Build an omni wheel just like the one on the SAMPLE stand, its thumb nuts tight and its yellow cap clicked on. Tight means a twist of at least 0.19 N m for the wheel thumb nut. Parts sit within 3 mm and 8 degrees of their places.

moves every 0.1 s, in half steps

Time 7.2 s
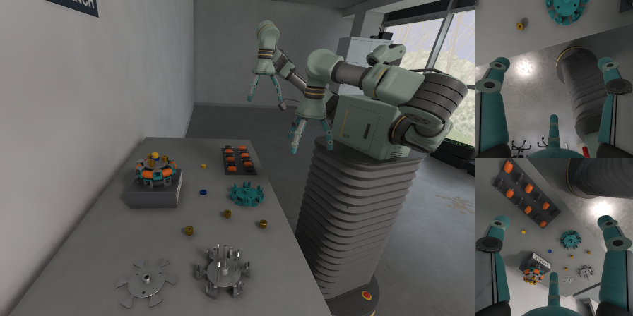C524 R525537497500600500537499407142t500418647i571541647m429541647e549502559 L557561423500600500463500593142t500582647i571459647m429459647e603513371

R503498501 L503498501
B501501496
B504503486
L502498499 B508506472
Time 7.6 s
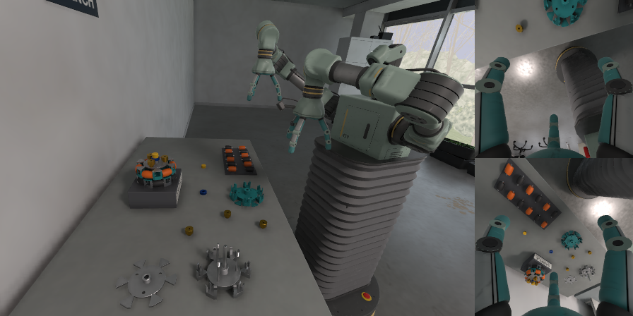C524 R525537499500600500535499406142t500418647i571541647m429541647e549502560 L556561424500600500465500594142t500582647i571459647m429459647e601513371

R501498497 B513509458
B517512445
B520514435
B522515427
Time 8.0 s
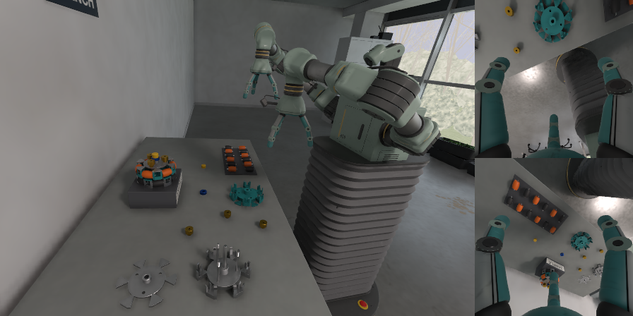C524 R524537512501600500519500402142t500418647i571541647m429541647e557502567 L541561433500600500481500598142t500582647i571459647m429459647e581513373

B523515423
B524515421
B524516422
B523515426
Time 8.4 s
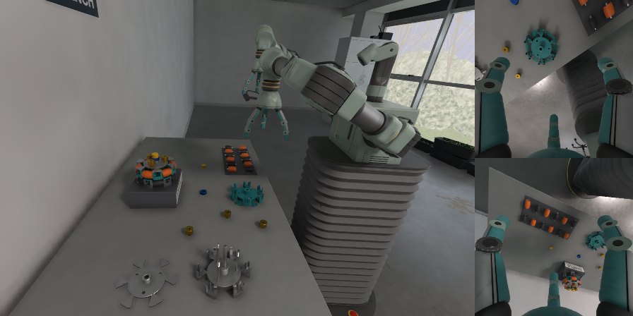C524 R526537531500600499496499400142t500418647i571541647m429541647e570502577 L525561450500600500504500600142t500582647i571459647m429459647e551513382

B520514433
B517512443
B513509455
B509506468
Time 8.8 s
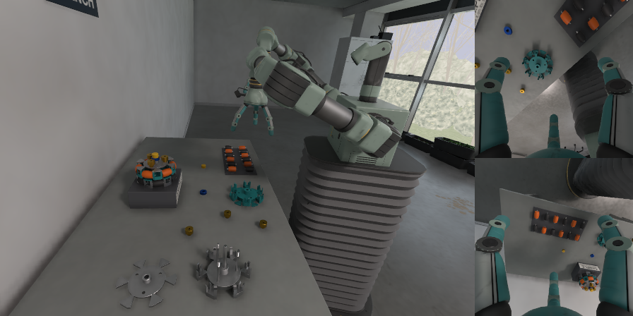C524 R529537543500600499481500402142t500418647i571541647m429541647e582502582 L517561463500600500519500598142t500582647i571459647m429459647e530513393

B505503483
hold
hold
hold
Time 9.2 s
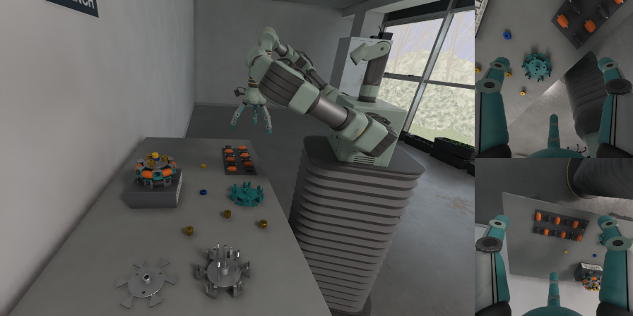C524 R531537544500600499480499402142t500418647i571541647m429541647e584502583 L516561465500600500521500598142t500582647i571459647m429459647e526513396

hold
hold
hold
hold
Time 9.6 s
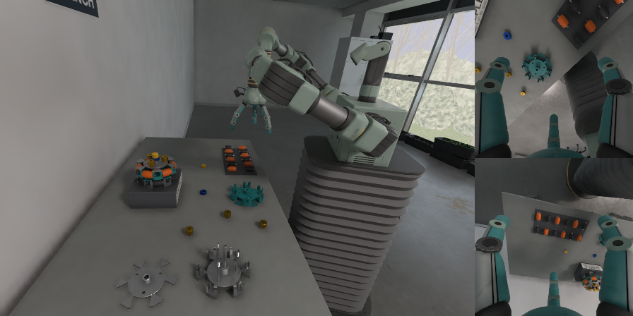C524 R530537544500600499480499402142t500418647i571541647m429541647e584502583 L516561465500600500520500598142t500582647i571459647m429459647e526513396

hold
L497508466500502500500t500495500i495503500m505503500
L492520431500504500500t500488500i489506500m511506500
L483532389500506500500t500488500i490506500m510506500
L480540364500506500500t500490500i491505500m509505500
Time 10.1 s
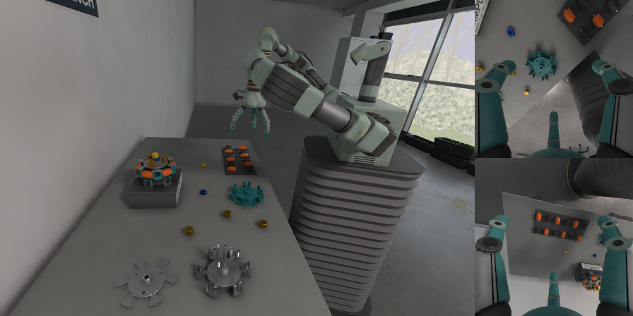C524 R530537545500600499480499402142t500418647i571541647m429541647e584502583 L515563458500600500522500598131t500574647i563463647m437463647e528515387

L478544351500508500500t500494500i491506500m509506500
L479546348500508500500t500495500i490506500m510506500
L479546348500508500500t500495500i490505500m510505500
L478544351500508500500t500494500i490505500m510505500
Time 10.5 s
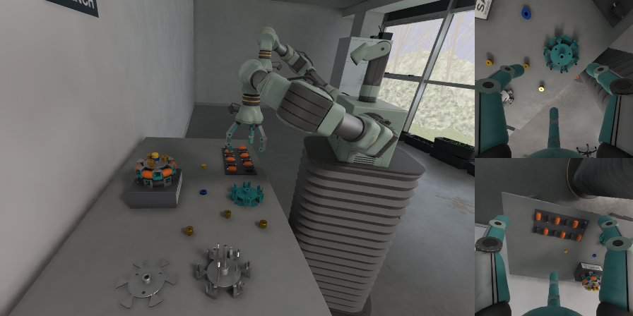C524 R530537544500600499480499402142t500418647i571541647m429541647e584502583 L511571433500600500526500596107t500565647i552470647m448470647e536522365

L478546351500508500500t500493500i490506500m510506500
L478546351498508501500t500492500i490506500m510506500
L477546349498508501500t500491500i490506500m510506500
L477544349498508501500t500491500i490506500m510506500
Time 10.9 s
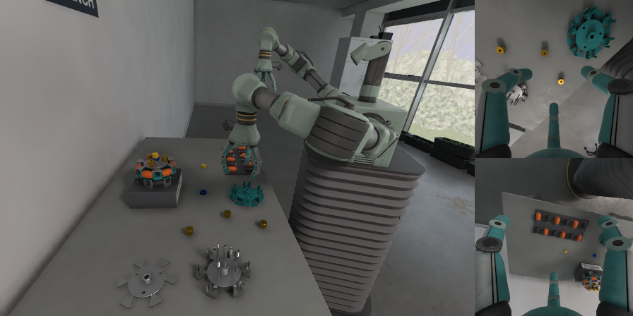C524 R530537544500600499480499402142t500418647i571541647m429541647e584502583 L506581404500600500531500595081t500555647i539477647m461477647e548529348

L478544351498508501500t500491500i489506500m511506500
L478544351498508501500t500490500i489506500m511506500
L478546351498508501500t500488500i489506500m511506500
L479544353498508501500t500488500i495503500m505503500
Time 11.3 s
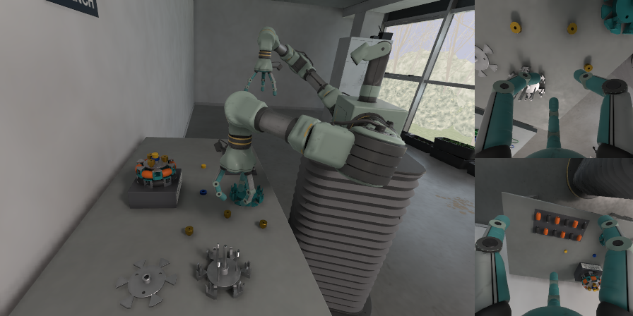C524 R530537544500600499480500402142t500418647i571541647m429541647e584502583 L501589378500600500536500593054t500542647i527484647m473484647e559536338

L480544359500508500500t500487500i495503500m505503500
L482540369498508501500t500490499i499501499m501501499
L485532394498506501500t500492498i488507496m512507496
L491520425498506501500t500497500i499501500m501501500
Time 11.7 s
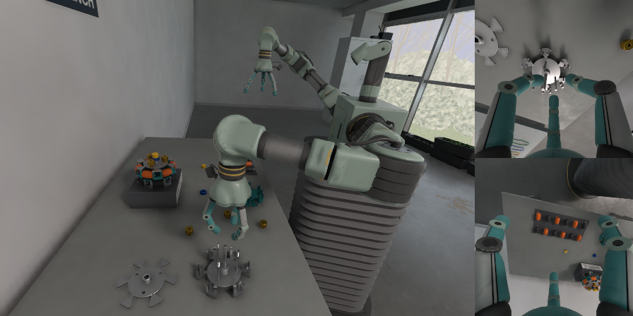C524 R530537544500600500480500402142t500418647i571541647m429541647e584502583 L498597355500600501540499592037t500529646i522487646m478487646e565541334

L496508458t500494498i493504497m507504497
Lt500486495i487508493m514508493
Lt500499501i504498501m496498501
hold
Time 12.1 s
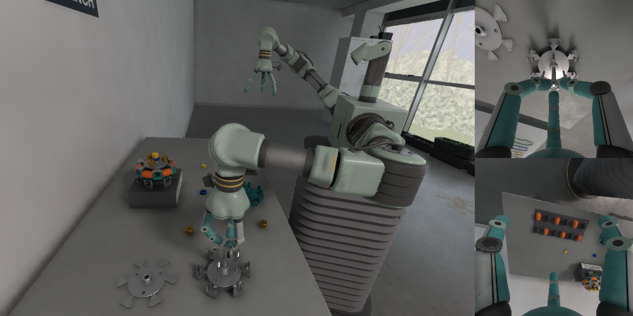C524 R530537544500600500480500402142t500418647i571541647m429541647e584502583 L497598349500600500542499591014t500519643i512493642m489493642e566541333

hold
Lt500503501i505497502m495497502
hold
L504496503
L504494505
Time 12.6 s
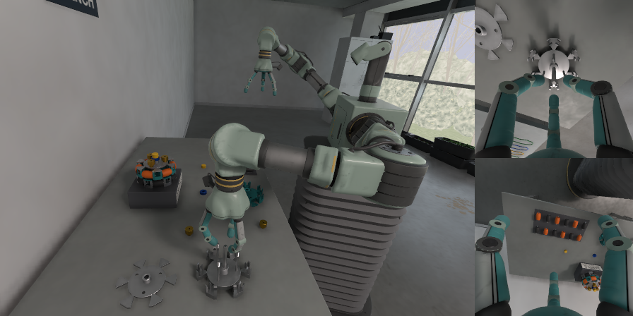C524 R530537544500600500480500402142t500418647i571541647m429541647e584502583 L497598349500600500542500591036t500526647i522487647m478487647e566541333

hold
hold
hold
L503512501
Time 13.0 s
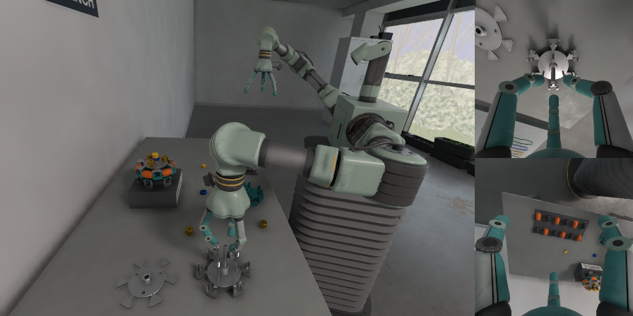C524 R530537544500600500480500402142t500418647i571541647m429541647e584502583 L497598350500600500542500591036t500526647i522487647m478487647e566541333

L502528499499498503500
L502542499
L502540499
L503528501
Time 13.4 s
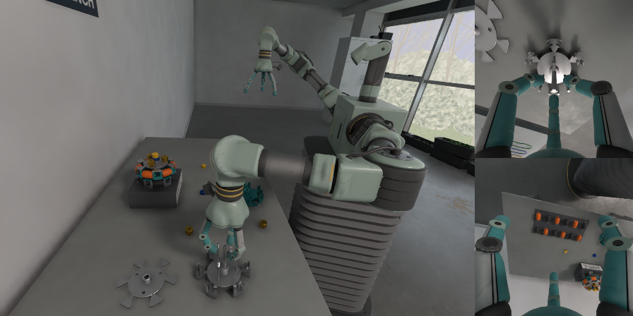C524 R530537544500600500480500402142t500418647i571541647m429541647e584502583 L497605349499600500541500591036t500526647i522487647m478487647e566543333

hold
hold
hold
Lt500495500i496502500m504502500
Lt500494500m505503500
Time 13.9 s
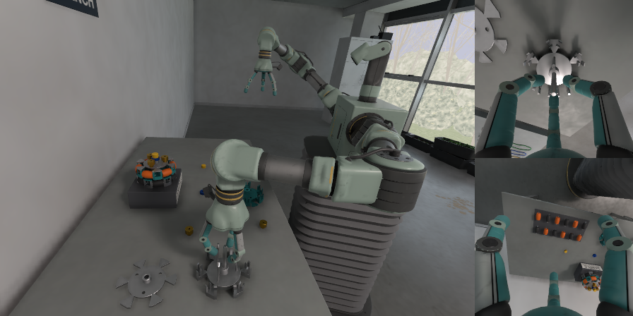C524 R530537544500600500480500402142t500418647i571541647m429541647e584502583 L497606349499600500541500591032t500524647i521488647m479488647e566544333

Li495503500
Lt500494500i495503500m505503500
Lt500495500i495503500m505503500
Lt500494500i495503500m505503500
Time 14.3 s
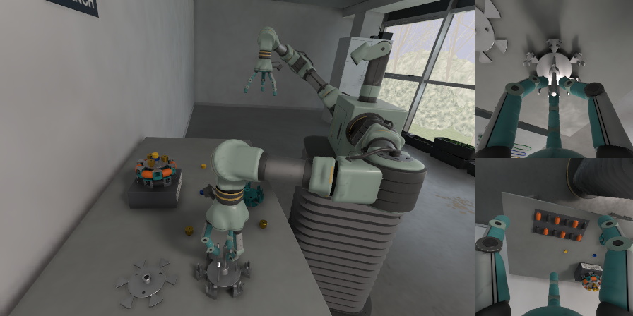C524 R530537544500600500480500402142t500418647i571541647m429541647e584502583 L497606349499600500541500591019t500517647i515491647m485491647e566544333

Lt500494500i495503500m505503500
Lt500494500i495503500m505503500
Lt500494500i495503500m505503500
Lt500498500i495503500m505503500
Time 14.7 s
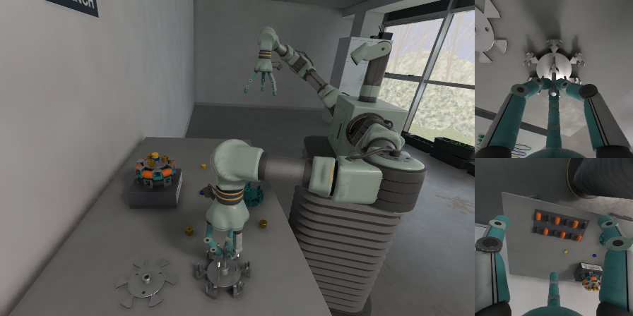C524 R530537544500600500480500402142t500418647i571541647m429541647e584502583 L497606349499600500541500591007t500511648i511494647m490494647e566544333

Lt500500499
Lt500492496i492505495m508505495
Lt500486492i485509489m515509489
Lt500481490i479512485m521512485
hold
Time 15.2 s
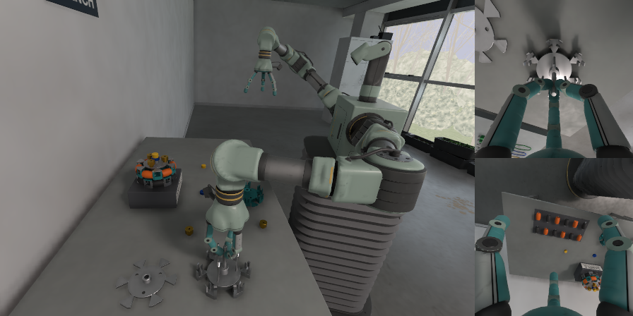C524 R530537544500600500480500402142t500418647i571541647m429541647e584502583 L497606349499600500541500591004t500510646i509495647m491495647e566544333

Lt500483491i481511486m519511486
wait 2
L509484529500528500500
L517472559500556500500
L525466590500582500500
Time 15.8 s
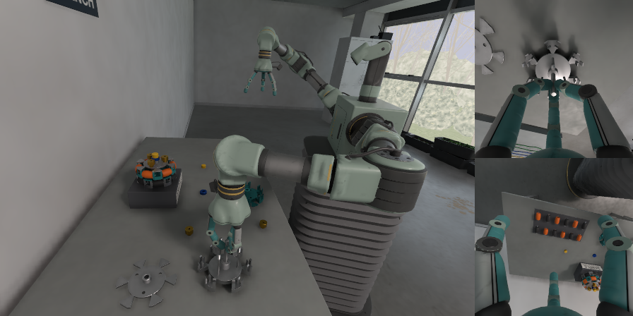C524 R530537544500600500480500402142t500418647i571541647m429541647e584502583 L498604355499600500557500582004t500509647i509495646m491495646e566543333

L527470598500590500500
L524480588500582500500
L519492568500564500500
L512498539502538499500
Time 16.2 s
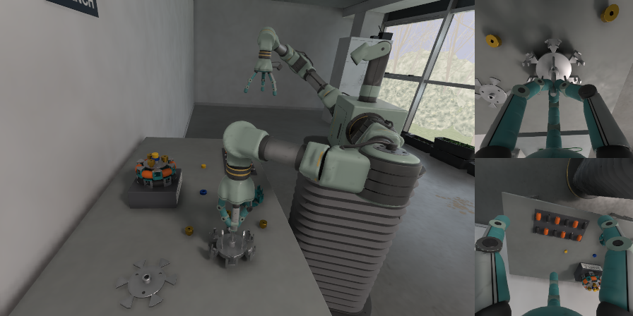C524 R530537544500600499480500402142t500418647i571541647m429541647e584502583 L501602368499600500586501551004t500509647i509495646m491495646e564542334

Le492488506
L504496505
hold
hold
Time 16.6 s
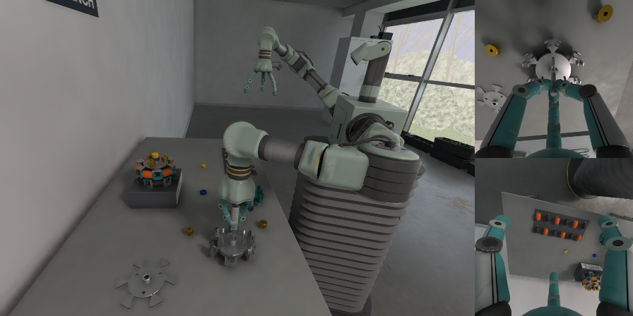C524 R530537544500600500480500402142t500418647i571541647m429541647e584502583 L502603370500600501590500544004t500509647i509495646m491495646e564540334

hold
hold
L503496501497502499500
L503500501497504499500
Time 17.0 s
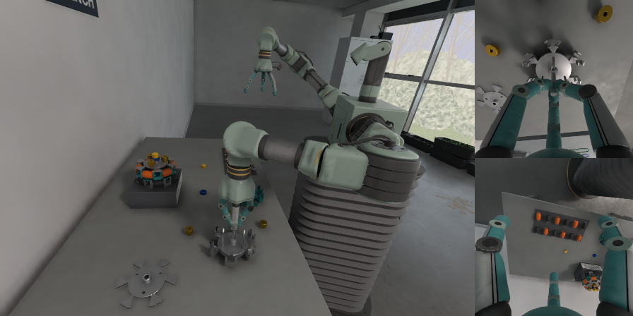C524 R530537544500600500480500402142t500418647i571541647m429541647e584502583 L502603370500600500590500544004t500509647i509495646m491495646e564540335

L504502503
L504506503
L504506503
L503508501t500484491i481513486
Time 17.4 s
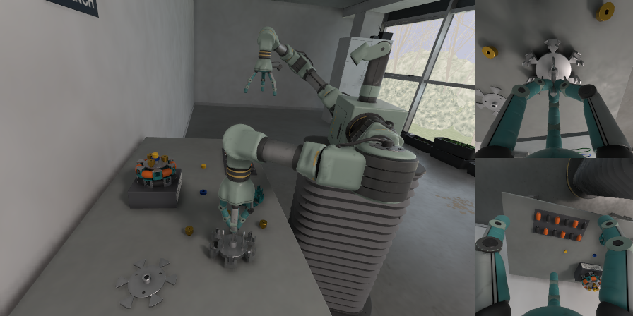C524 R530537544500600500480500402142t500418647i571541647m429541647e584502583 L502605370500600500590500543004t500509647i509495646m491495646e563541335

L503508501
L503508501
hold
hold
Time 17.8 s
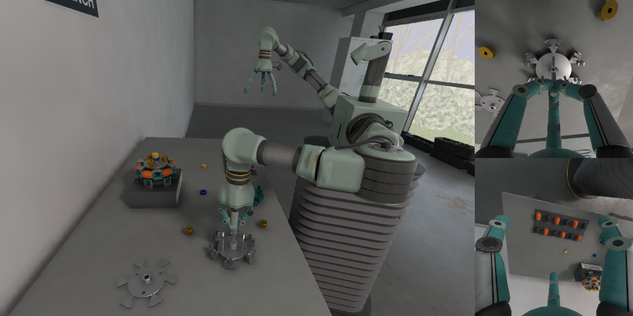C524 R530537544500600500480500402142t500418647i571541647m429541647e584502583 L502606370500600500590500543004t500509646i509495646m491495646e563541335

L503494501
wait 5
L504496503t500488493i485509490m515509490
Lt500496498i495503497m505503497
Lt500501500i501500500m499500500
Lt500502500i502499500m498499500
Lt500503500i503499500m498499500
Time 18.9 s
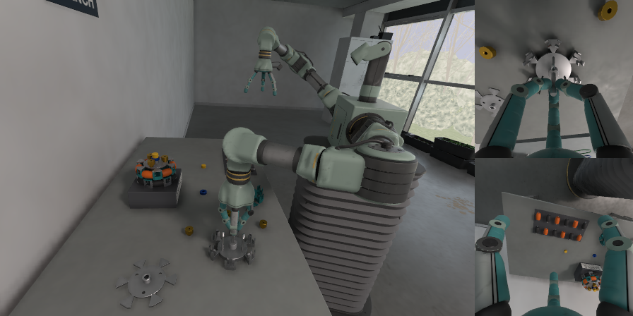C524 R530537544500600500480500402142t500418647i571541647m429541647e584502583 L502606370500600500590500543009t500512647i511494647m489494647e563541335

Lt500504500i503498500m497498500
Lt500512500i510495500m490494500
Lt500513500i510494500m489494500
hold
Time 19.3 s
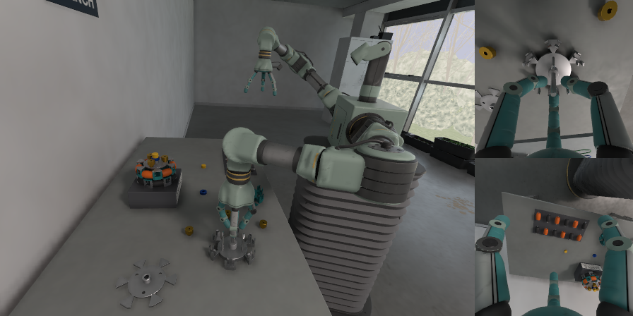C524 R530537544500600500480500402142t500418647i571541647m429541647e584502583 L502606370500600500590500543026t500522647i518490647m482490647e563541335

hold
hold
hold
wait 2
R511498537 L503470501t500508500i507496500m493496500
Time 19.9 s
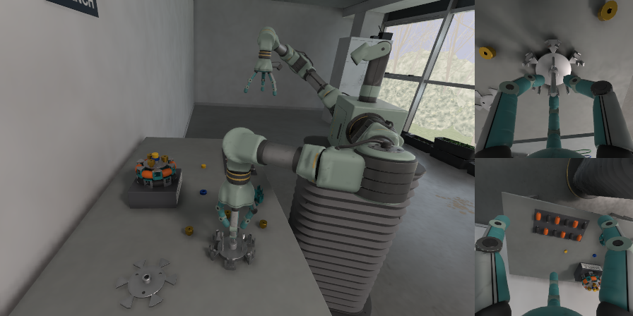C524 R530537544500600500480500402142t500418647i571541647m429541647e584502583 L502606370500600500590500543036t500526647i522487647m477487647e563541335

R518498571 L502446504500498500500t500513500i512493500m489493500
R522498594 L503436512500490500500
R522498585 L507446528500476500500
R515498555 L510466555500448500500
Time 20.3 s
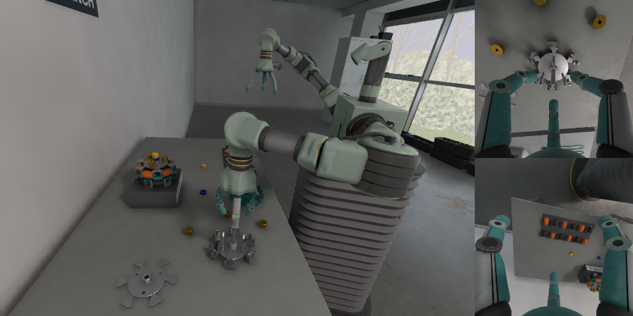C524 R533537558500600499480499402142t500418647i571541647m429541647e591503588 L503597373500600500587500550061t500539647i534481647m467481647e563539335

R508498525503500501500 L512482576500424500500
L514494595500406500500
L515498601500400500500
L517502605500396500500
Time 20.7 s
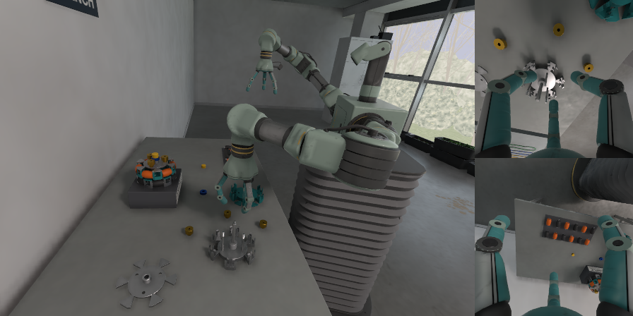C524 R533537559500600500480500402142t500418647i571541647m429541647e592503589 L505596388500600500548500587062t500539647i534480647m467480647e557537339

L518502604500396500500
L518504604500394500500
L518506604500394500500e439502553
L517508605500394500500e437504559
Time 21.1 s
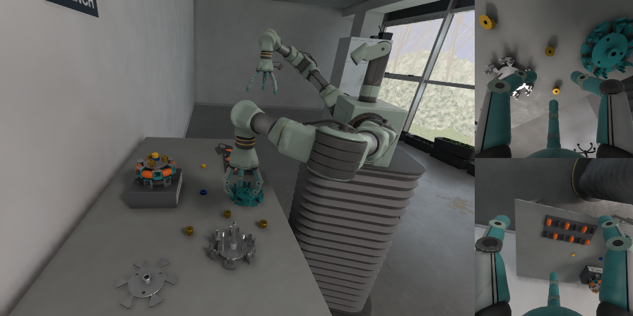C524 R534537560500600500480500402142t500418647i571541647m429541647e592503589 L507597406501600499488501599062t500539647i534480647m467480647e547538347

L517510605501396502500
L517510605501396502500
L518510602501396502500
L518510602500394500500
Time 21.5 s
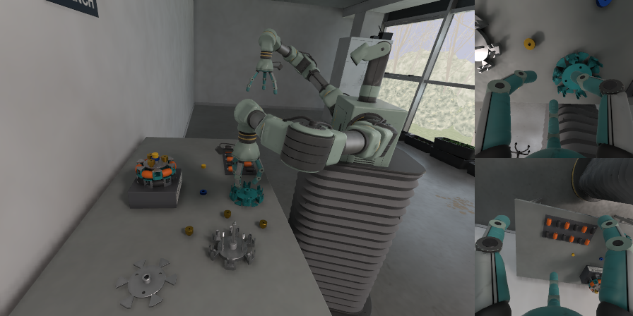C524 R534537560500600500480500402142t500418647i571541647m429541647e593503589 L510599424500600499433501574062t500539647i534480647m467480647e537540358

L518512602500394500500
L517514605500394500500
L517514605501396502500
L516514603501396502500
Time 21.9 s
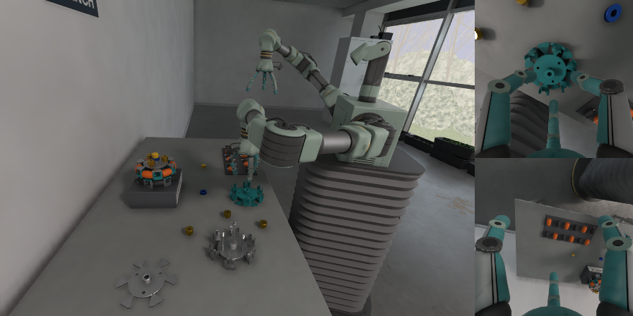C524 R534537560500600500480500402142t500418647i571541647m429541647e593503589 L512602442500600499402501521062t500539647i534480647m467480647e527545372

L518514602501396502500
L518514602500394500500
L518516602500394500500
L516516603501394502500
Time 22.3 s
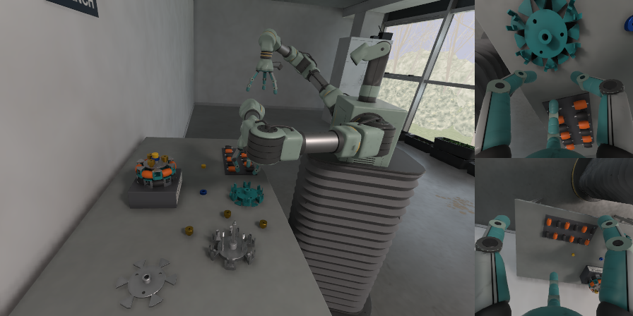C524 R534537560500600500480500402142t500418647i571541647m429541647e593503589 L515605460501600499408500460062t500539647i534480647m467480647e520551389

L516518603501396502500
L518518602501396502500
L518518602502396499500
L517520601500398500500
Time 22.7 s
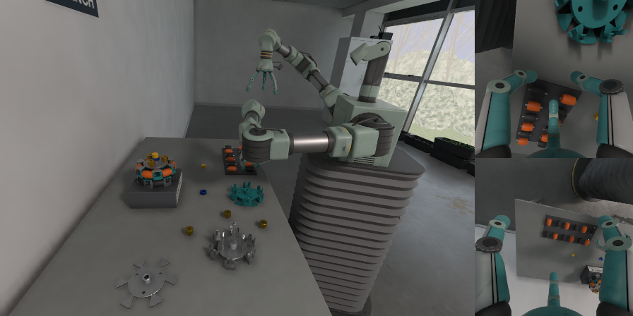C524 R534537560500600500480500402142t500418647i571541647m429541647e593503589 L517608479501600500449500414062t500539647i534480647m467480647e517559407

L515520597501402502500
L513518584501414502500e507530590
L513514569501430502500e508518567
L509510551503446501500
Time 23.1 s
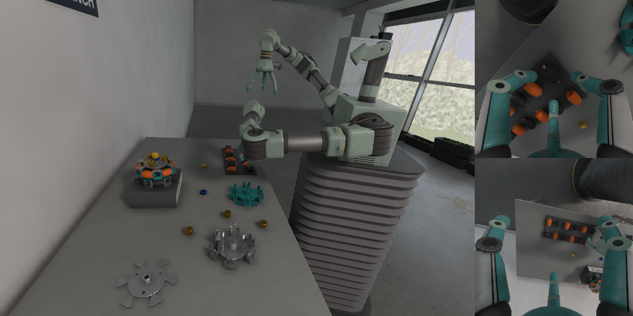C524 R534537560500600500480500402142t500418647i571541647m429541647e593503589 L519612493500600499496499400062t500539647i534480647m467480647e518564423

L507508534500460500500
L504504518502476499500
hold
hold
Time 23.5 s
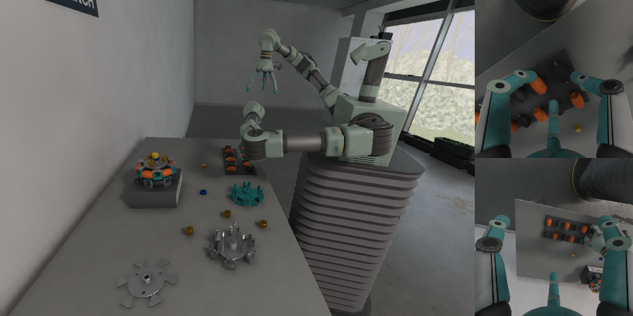C524 R534537560500600500480500402142t500418647i571541647m429541647e593503589 L520613497501600500511500401062t500539647i534480647m467480647e519566428

L503496496501500502500
hold
hold
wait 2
R503496496
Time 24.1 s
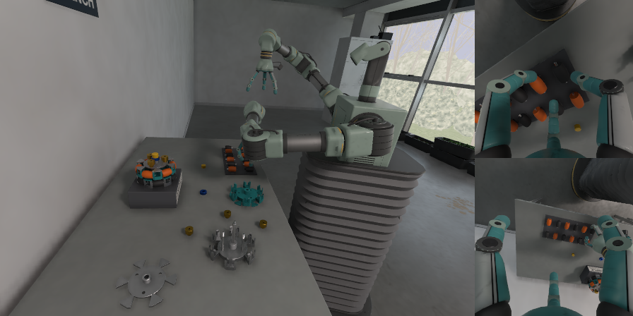C524 R534537560500600500480500402142t500418647i571541647m429541647e593503589 L520613497500600500510500401062t500539647i534480647m467480647e519566427

R504494494 L501498493
hold
hold
R503496496
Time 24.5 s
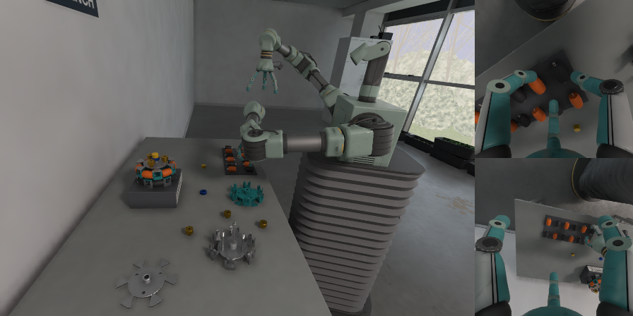C524 R534536560500600500480500402142t500418647i571541647m429541647e593503589 L520613496500600500510500401062t500539647i534480647m467480647e519566427

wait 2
L502516499
L503532501
L503546501
L502544499
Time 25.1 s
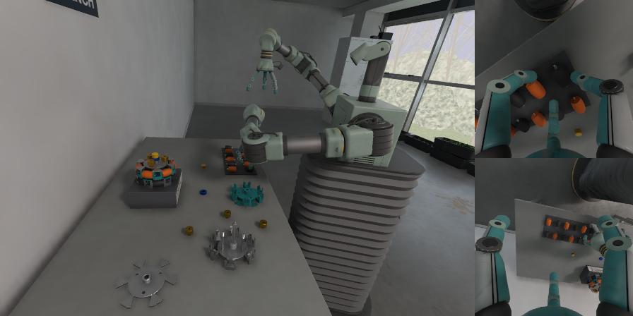C524 R534536560500600500480500402142t500418647i571541647m429541647e593503589 L520617496500600500510500401062t500539647i534480647m467480647e520569427

L501528497
hold
hold
L504498498
hold
